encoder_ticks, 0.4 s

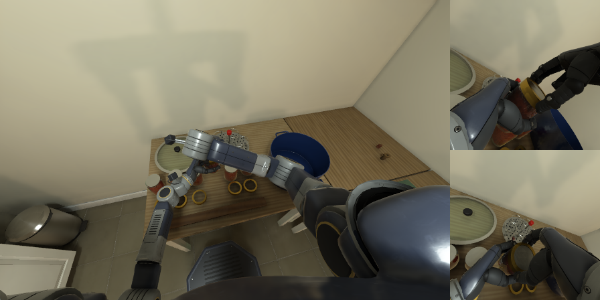R joints 10 50 -66 101 9 -114 81, 473 -39 242, 1 1 -100, 90 -43 0, 63, tips 13 8 124, 24 85 125, 6 87 125, -11 43 56, -22 42 51. L joints -7 1 -7 81 98 -39 -14, 472 -63 191, 1 -100 -5, -100 0 -2, 49, tips 15 -15 124, 21 -80 125, 5 -78 125, -14 -81 122, -28 -87 109. Torso joints 689. Base. Camera 106 -17 744, 60 -14 -79, -23 -97 0
2159,2615,1294,3196,2154,749,2974,63,13,8,124,24,85,125,6,87,125,-11,43,56,-22,42,51,1970,2056,1970,2967,3163,1600,1884,49,15,-15,124,21,-80,125,5,-78,125,-14,-81,122,-28,-87,109,689,0,0,2048

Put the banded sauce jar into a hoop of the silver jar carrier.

2182,2770,1145,3162,2359,735,3216,48,19,43,118,22,68,124,6,67,121,-11,43,55,-21,41,51,1968,2055,1968,2969,3160,1603,1885,34,17,-37,120,21,-68,124,4,-74,124,-13,-77,121,-28,-86,109,689,0,0,2048
